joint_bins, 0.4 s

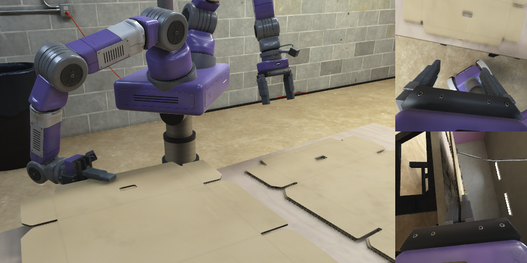R joints 116 77 -10 83 74 110 -97, -4 -487 840, 99 -14 3, -2 5 100, 8. L joints -47 43 -23 133 132 3 34, 356 -23 948, 23 -21 -95, -67 -74 0, 94. Torso joints 300. Camera 455 -1181 1267, -29 89 -35, 95 30 -2

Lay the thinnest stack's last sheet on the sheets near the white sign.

116 125 132 182 121 108 81 1 128 128 128 128 128 128 128 255 128
